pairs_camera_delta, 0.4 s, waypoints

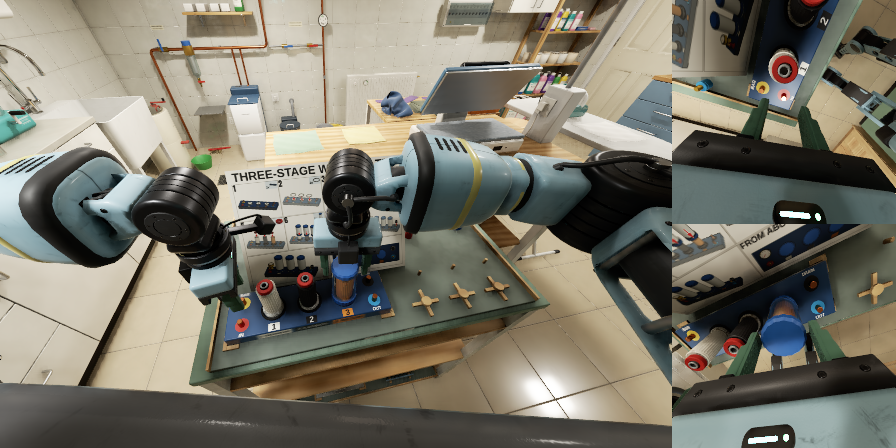R 19 89 454, 0 71 71, 100 -2 2, 66. L -183 126 411, 0 71 71, 32 67 -67, 42. Base. Head 3 45. Camera 1394, 0 -71 -71

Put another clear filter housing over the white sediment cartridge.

R: position x=+1 y=-41 z=-42 rotation rx=-0.4 ry=-0.1 rz=+0.0 | L: position x=+0 y=+0 z=+0 | base forward=+0 left=+0 turn_left=+0.0
